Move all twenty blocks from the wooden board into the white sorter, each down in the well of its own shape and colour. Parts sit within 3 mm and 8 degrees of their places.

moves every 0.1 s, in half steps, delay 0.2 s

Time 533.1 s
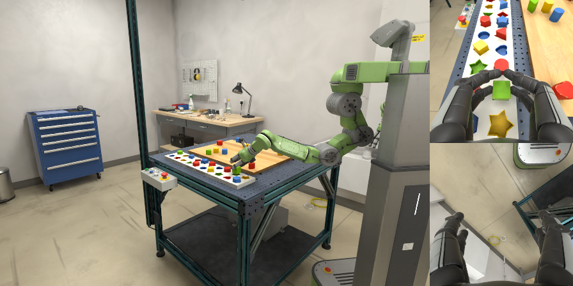C515 R775613637500600500401500488126t518426647i518574647m482574647r482426647e753574568 L527616559449567554573500568002t518511643i518492641m482479646r482523646e632593528

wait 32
L498502499502502501500
L496506499502504501500
L497510500
L500510500
L501510498
L501510498
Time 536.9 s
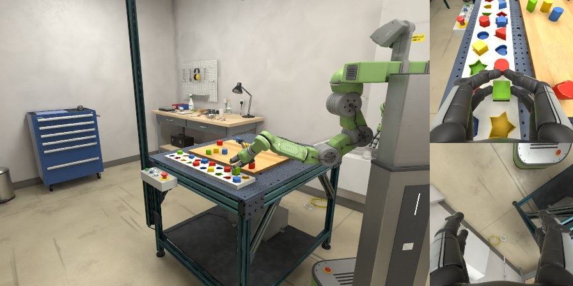C515 R775613637500600500401500488126t518426647i518574647m482574647r482426647e753574568 L526617559450567556574500567002t518511643i518492641m482479646r482523646e632594528

L501512498t500503501i500496502m500512496r500488496
L501512498t500509503i500490504m500504499r500495499
L500510497t500512504i500486505m500499500r500499500
L500508497i500488503m500498500r500499500
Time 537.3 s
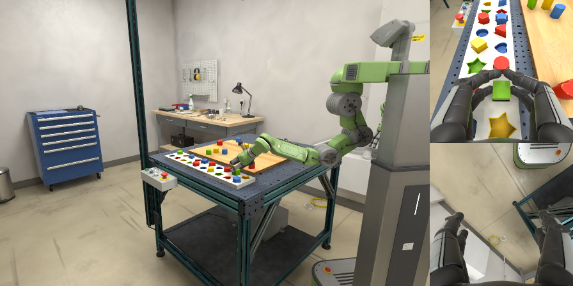C515 R775613637500600500401500488126t518426647i518574647m482574647r482426647e753574568 L526620559450566556574500567006t518512643i518491642m482479646r482523646e632595528

Lm500499500r500499500
hold
hold
Lt500503500i500497500m500498500r500502500
